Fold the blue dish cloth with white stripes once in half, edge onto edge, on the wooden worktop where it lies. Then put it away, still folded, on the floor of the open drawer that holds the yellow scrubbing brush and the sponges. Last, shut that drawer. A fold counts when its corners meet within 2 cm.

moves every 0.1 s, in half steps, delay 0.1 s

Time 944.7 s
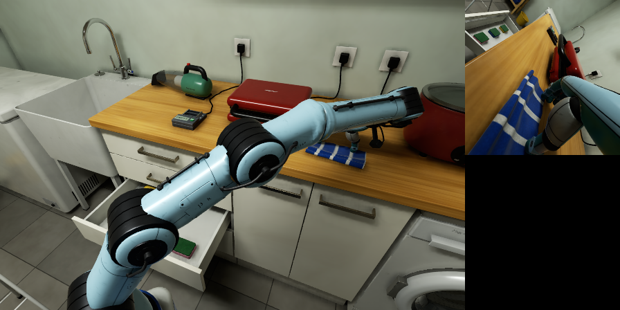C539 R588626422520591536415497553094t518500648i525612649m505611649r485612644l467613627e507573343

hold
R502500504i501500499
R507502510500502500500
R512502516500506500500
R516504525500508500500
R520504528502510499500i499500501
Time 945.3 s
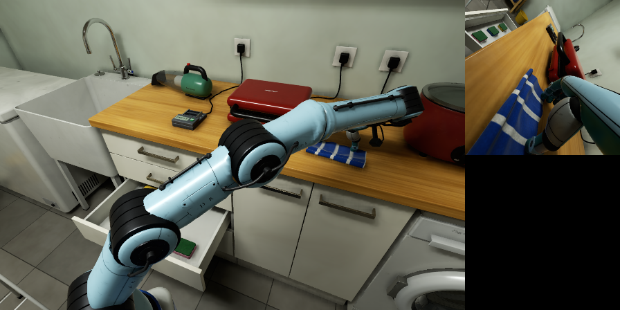C539 R590626424521591535417497555094t518500648i526612648m505611649r485612644l467613627e508574344

R522506532501510497500i499500501
R522506534502512499500
R522506534502512499500
R522506534502512499500
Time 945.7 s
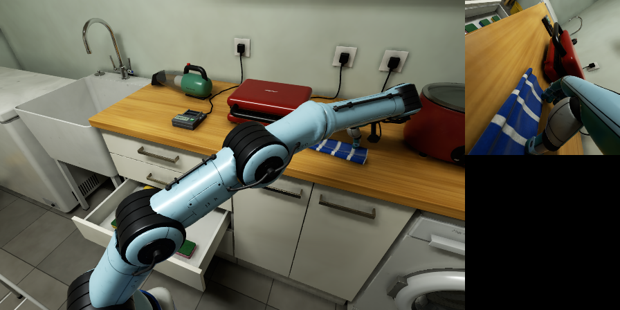C539 R594626429523591534421497561094t518500648i525613649m505611649r485612644l467613627e510577346

R524506533503510496500
R524506533501510497500i500498500
R524506533502510499500
R520506528502510499500
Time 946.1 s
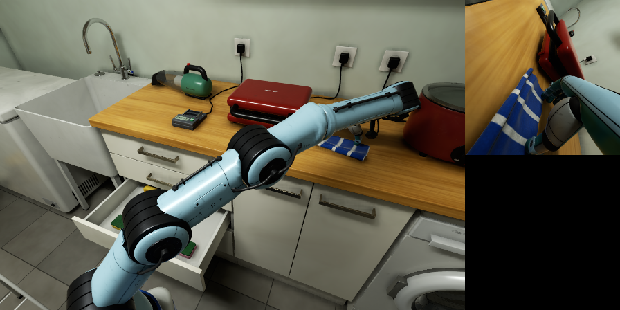C539 R598626435526590534424498565094t518500648i524612649m505611649r485612644l467613627e512581349

R513506518
R505506511
hold
Ri501498501
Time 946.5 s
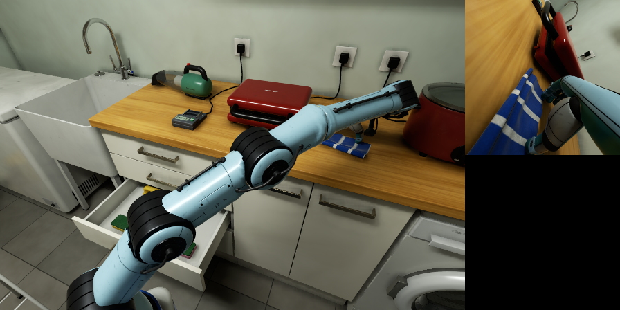C539 R599626437527590534426497567094t518500648i525611650m505611649r485612644l467613627e513582350

R501506502
Rr500499500l500499500
R501496502t500504500i500496500m500496500r500495500l500496501
R501482502t500508500i500493500m500493500r500492500l500494502
R500468500498510501500t500510500i500490500m500490500r500490500l500492502
R498460496496520506500t500511500i500490500m500489500r500490500l500491501
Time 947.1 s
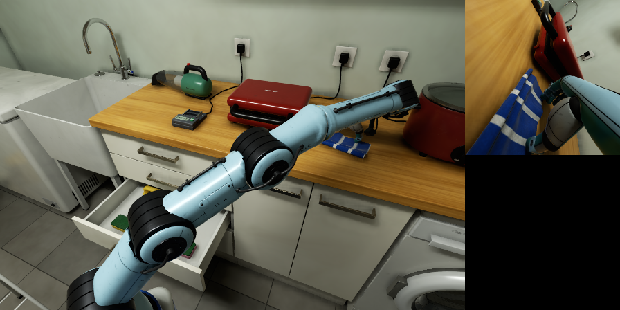C539 R600624437527590534426497567082t518505648i525606650m505606649r485606644l467608629e513582350

R497466495494532510500t500511500i500491500m500489500r500490500l500490501
R499478494493538512500t500510500i500490500m500489500r500489500l500490500
R497484495493540512500t500510500i500490500m500490500r500489500l500495500
R497486495493542514500t500508500i500495500m500495500r500495500l500496500
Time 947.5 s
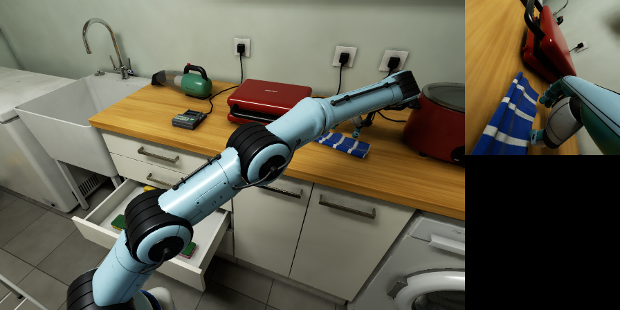C539 R599619436527593525440496580055t518519648i525593650m505591649r485592645l467594630e509577349

R497488493492542515500t500502500i500495500m500497500r500497500l500495500
R498488492492542515500t500502500
R498488492491542513500t500503499i500495499m500497499
R501488493493542512500t500501500i500500499m499500500l500501500
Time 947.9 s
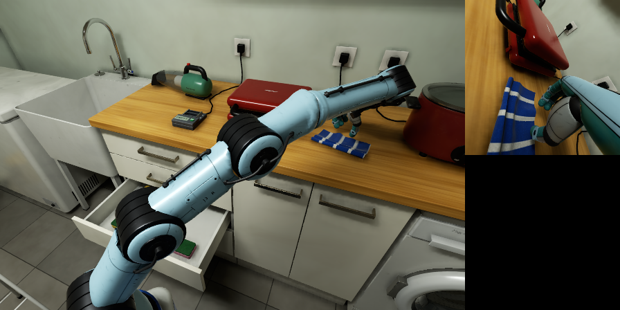C539 R599618434523596514462496593045t518524648i525586650m505587649r485587645l467589630e505572348

R499488494493542512500t500501500i500501500m499500500l501500500
R501488493493540512500l501500500
R499492494493540514500l500499500
R500492496494542512500
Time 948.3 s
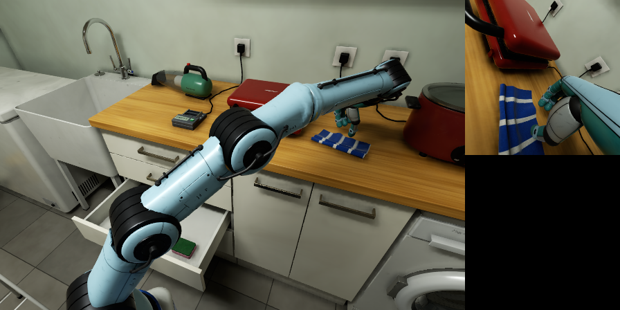C539 R599616433518598504487498599043t518525648i525586649m504586649r485587645l468589630e502568348

R499498498498544510500
R500502500500544509500
R502506499502544508500
R502508499503544507500
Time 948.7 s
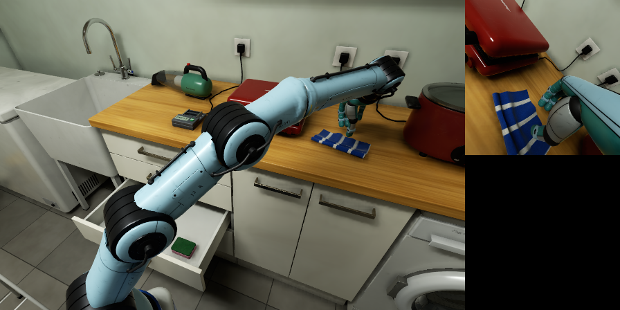C539 R599616432511599499513500599043t518525648i525586649m504586649r485587645l467589630e498565347

R502508499503544507500
R500506500503544507500
R500506500503544507500
R500506500503544505500
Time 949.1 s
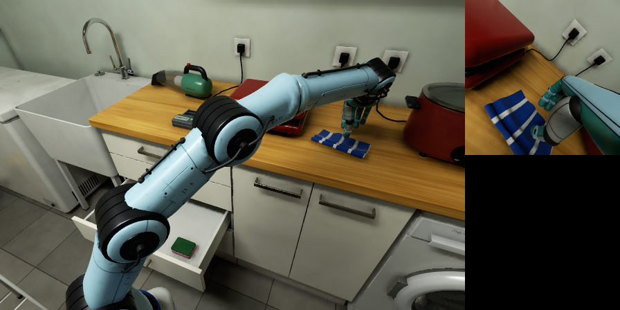C539 R599617432505600499539499592043t518525648i525586649m504586649r485587645l467589630e494561347

R502512499503542505500
R502518499501540506500
R502526499501530506500
R500532500501518502500
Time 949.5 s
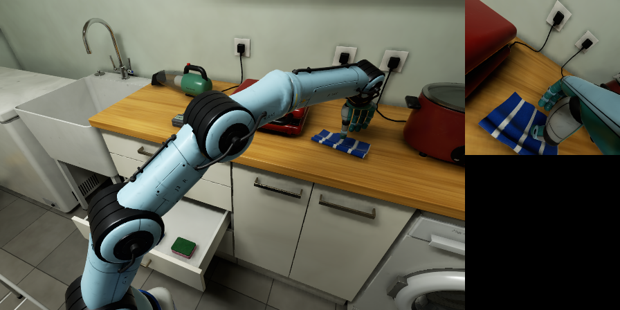C539 R599620432501600499560500580043t518525648i525586649m504586649r485587645l467589630e491560347

R500526500
R498516501
R500506500500500500500
hold
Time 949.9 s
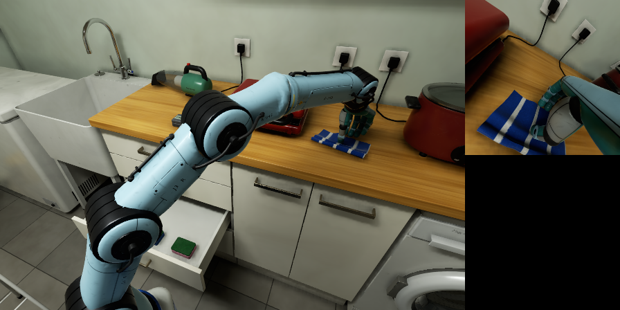C539 R599624432500600500564500576043t518525648i525586649m504586649r485587645l467589630e491560347

hold
hold
R497500499
R496502495
R495504494
